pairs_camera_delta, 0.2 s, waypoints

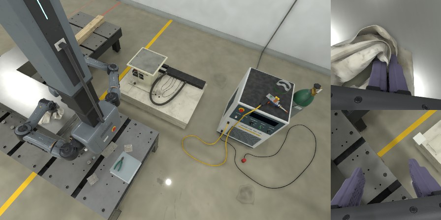R -849 -404 1836, -34 5 94, 84 -43 32, 75. L -1052 -14 1690, -41 9 91, 75 -54 39, 7. Base. Camera 1944, 6 -52 -85

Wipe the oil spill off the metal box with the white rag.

R: position x=+0 y=+1 z=+0 rotation rx=-0.3 ry=+0.0 rz=-0.5 grip=+1 | L: position x=-45 y=+41 z=-27 rotation rx=+0.8 ry=-2.1 rz=-2.9 grip=-3 | base forward=+0 left=+0 turn_left=+0.0
